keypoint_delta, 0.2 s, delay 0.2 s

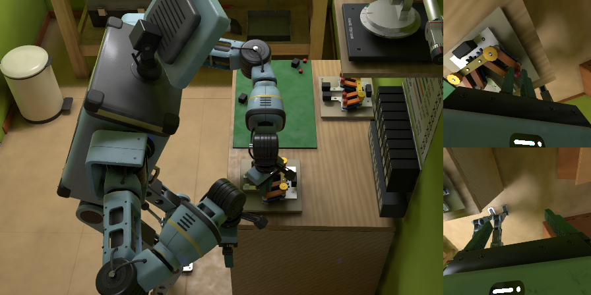R -45 1341 803, 0 100 0, -5 0 -100, 110. L 60 1482 1074, 0 100 0, -74 0 -67, 14. Base. Camera 1563, -4 76 64, 100 5 0

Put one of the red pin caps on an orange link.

L500504501510500509490500491 B500500500
